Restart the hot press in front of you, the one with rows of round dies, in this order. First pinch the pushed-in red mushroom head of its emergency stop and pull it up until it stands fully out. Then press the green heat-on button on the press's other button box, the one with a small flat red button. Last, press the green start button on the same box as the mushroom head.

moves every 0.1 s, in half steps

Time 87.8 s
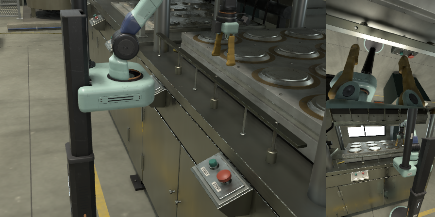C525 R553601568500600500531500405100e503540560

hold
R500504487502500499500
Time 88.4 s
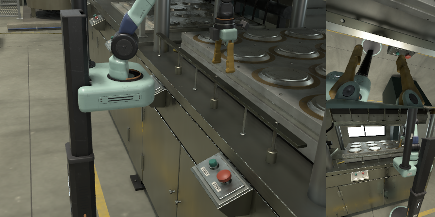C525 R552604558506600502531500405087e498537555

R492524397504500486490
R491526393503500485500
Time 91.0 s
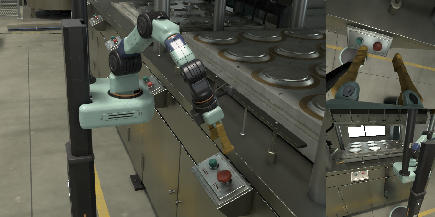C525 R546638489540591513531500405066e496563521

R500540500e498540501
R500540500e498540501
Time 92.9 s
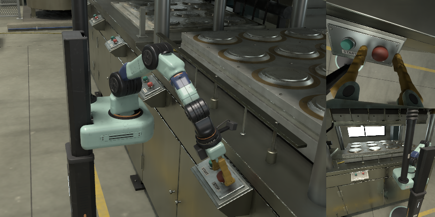C525 R551664492539591514532500405066e500584519

R507516502
R506508500
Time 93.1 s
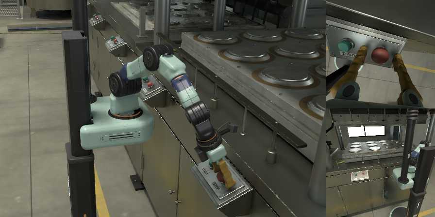C525 R551666492540591513531500405066e500585519

R503504500500500500504
hold
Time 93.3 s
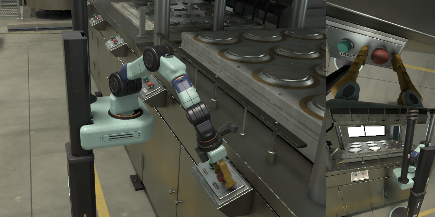C525 R551666493540591513532500405060e501586519

hold
R500500500500500500466
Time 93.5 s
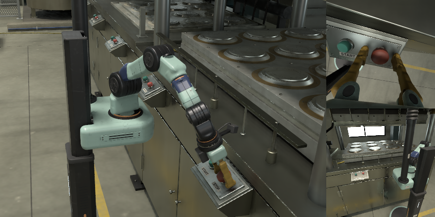C525 R551666493540591513531500405056e501586519

hold
R500500500
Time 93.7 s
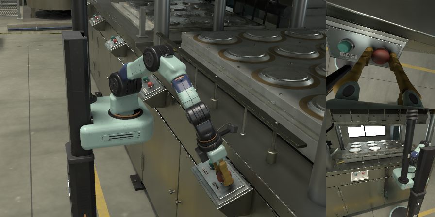C525 R551666493540591513532500405040e501586519

hold
R500498497
R497494497
R496490495
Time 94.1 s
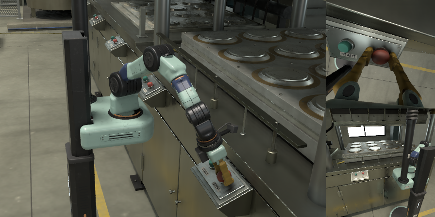C525 R551666493540591513532500405040e500586519

R493486495
R493484495
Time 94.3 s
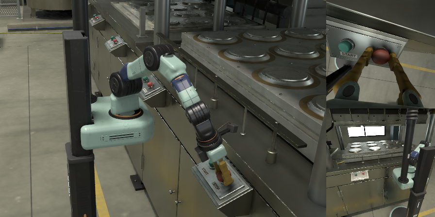C525 R551665493540591513532500405040e500585519

R495486497
R497492497
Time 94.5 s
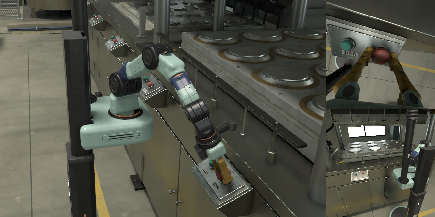C525 R550664493540591513532500405040e500585520

hold
hold
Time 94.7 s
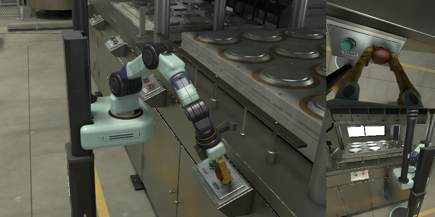C525 R550664493540591513532500405040e500584520

R497494497500500500522
hold
hold
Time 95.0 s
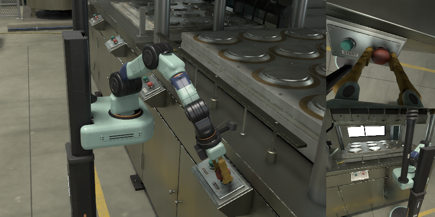C525 R550664493540591513532500405040e500584520

hold
hold
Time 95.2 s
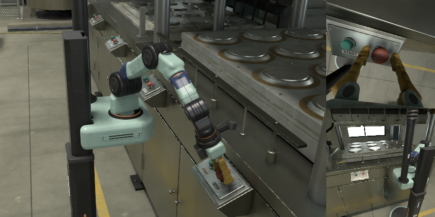C525 R550663492540591513531500405062e499584520

hold
hold
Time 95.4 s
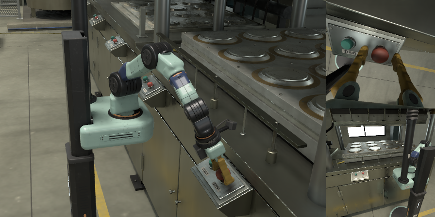C525 R550663492540591513531500405062e499584520

hold
hold
hold
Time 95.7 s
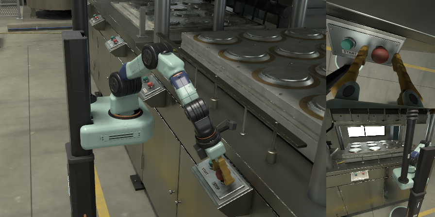C525 R550663492540591513531500405062e499584520

R493484501500500503500
R485466504500500506500
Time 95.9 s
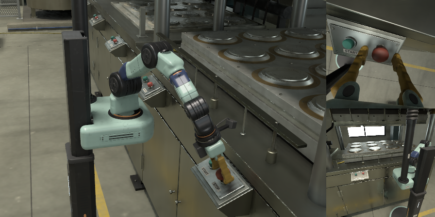C525 R549661492539591513531500405062e499584520

R478450524496500508500
R473444546496500511500
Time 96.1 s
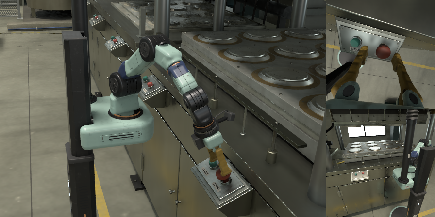C525 R547656495536593511531500405062e497580523

R473450573496500514500
R472462591497500515503
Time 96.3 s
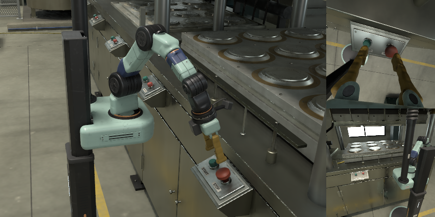C525 R544651503531594510531499405062e495574529

R474474606497500515503
R472482613497498515491
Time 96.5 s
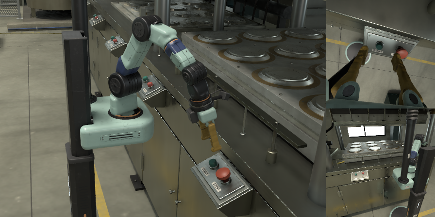C525 R541648514527596508530499405062e491569537

R471486614498498513500
R469490615499500511479
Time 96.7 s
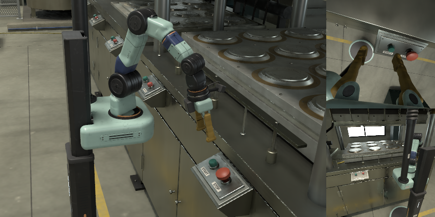C525 R538647526523597506531498405065e487566545

R470494617499500511500
R470496617501498510462
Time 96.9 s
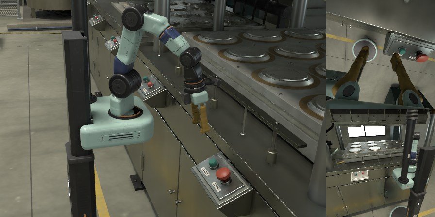C525 R536646535520598504530498405057e482564550

R470496617502498509500
R469498615502500509481
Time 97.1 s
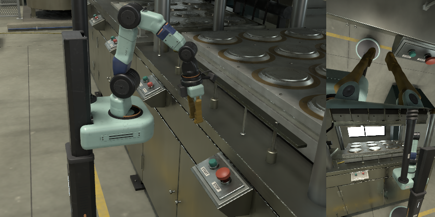C525 R533646547517598504531498405027e478563553

R468498614
R468500614504498505493
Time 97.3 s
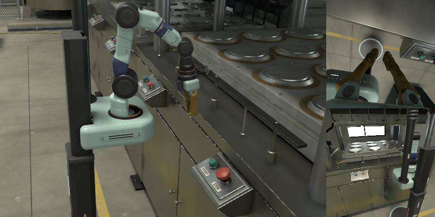C525 R529646562515599503530498405009e475563554

R468500614
R468500614504500502495
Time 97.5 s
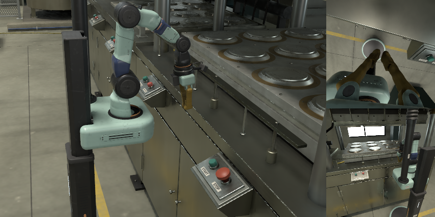C525 R526646570514599503531498405005e475563555

R466498615
R463500615
